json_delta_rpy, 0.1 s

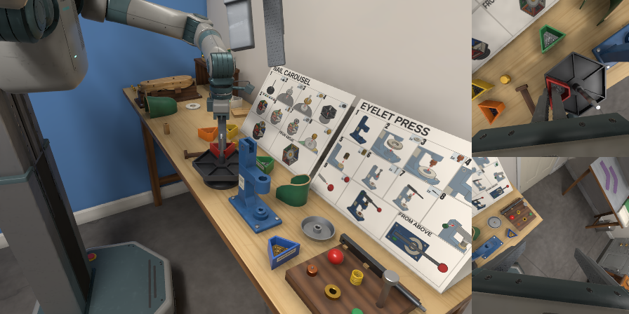R 457 -557 492, 0 -42 -91, -57 -74 34, 128. L 505 -62 85, 0 -1 -100, -23 -97 1, 8. Base. Camera 331 -933 574, 21 83 -52, 97 -24 1

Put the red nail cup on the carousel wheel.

{"left": {"position": {"x": 0.8, "y": -0.1, "z": -0.2}, "rotation": {"roll": 0.2, "pitch": -0.1, "yaw": 0.1}, "grip": 0.18}}
